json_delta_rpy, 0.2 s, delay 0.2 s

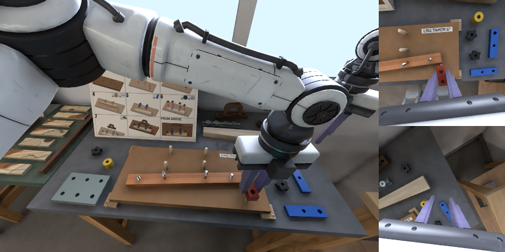R 482 -367 112, 0 0 -100, -64 -77 0, 41. L 323 -146 81, 0 0 -100, 5 -100 0, 23. Base. Camera 153 3 440, 74 3 -67, 3 -100 0

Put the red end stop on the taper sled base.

{"left": {"position": {"x": 0.0, "y": -0.1, "z": -0.7}, "grip": 0.00}}
